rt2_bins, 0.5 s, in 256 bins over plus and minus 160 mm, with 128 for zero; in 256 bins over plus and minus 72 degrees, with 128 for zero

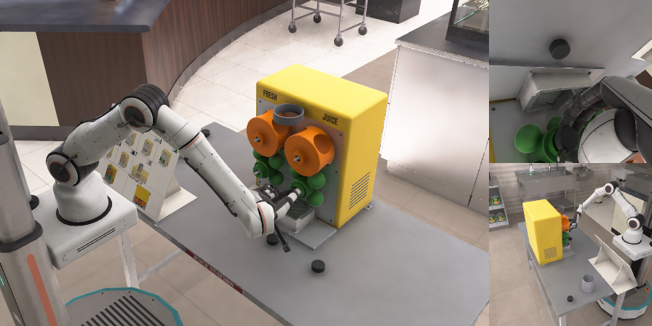R 533 -453 169, 100 -1 -2, -1 76 -65, 31, tips 17 39 176, 35 90 178, 9 92 177, -15 61 79, -31 60 72. Base. Camera -469 -1208 1135, 60 57 -56, 69 -73 -1

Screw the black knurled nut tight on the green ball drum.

0 128 128 128 128 128 128 187 119 103 135 131 142 131 129 141 132 128 128 128 128 128 128 128 128 128
